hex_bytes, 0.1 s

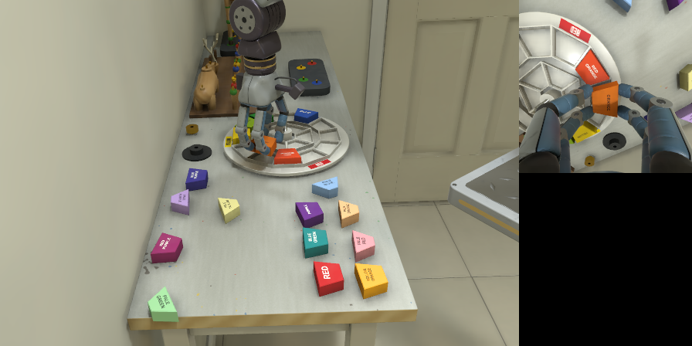R -13 486 886, 0 100 0, -53 0 -85, 33, tips 19 -25 146, 18 24 146, -18 24 146, -18 -25 146. Base. Camera 550, -2 54 84, 100 5 0

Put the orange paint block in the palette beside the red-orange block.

7E97DD83780B7FC7E6DB2800800800800800800800800800800800800800800800
